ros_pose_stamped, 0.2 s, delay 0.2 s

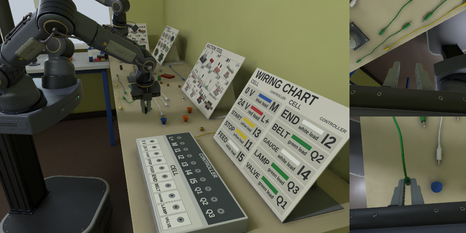R 520 -50 851, -9 28 -96, 92 38 3, 11. L 314 295 1024, -23 17 -96, -31 -94 -9, 30. Base. Camera 717 -1008 1267, -7 90 -42, 100 8 0
right_pose: {position: {x: 0.5201, y: -0.0499, z: 0.8505}, orientation: {x: -0.548, y: -0.823, z: -0.094, w: 0.114}}
right_gripper: {position: 0.0106}
left_pose: {position: {x: 0.3142, y: 0.2947, z: 1.0243}, orientation: {x: -0.978, y: 0.152, z: 0.129, w: 0.068}}
left_gripper: {position: 0.0304}
base: {forward: 0.0000, left: 0.0000, turn_left: 0.000}

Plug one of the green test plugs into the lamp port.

right_pose: {position: {x: 0.5166, y: -0.0431, z: 0.8593}, orientation: {x: -0.546, y: -0.793, z: -0.158, w: 0.220}}
right_gripper: {position: 0.0004}
left_pose: {position: {x: 0.3251, y: 0.2729, z: 0.9728}, orientation: {x: -0.943, y: 0.240, z: 0.203, w: 0.113}}
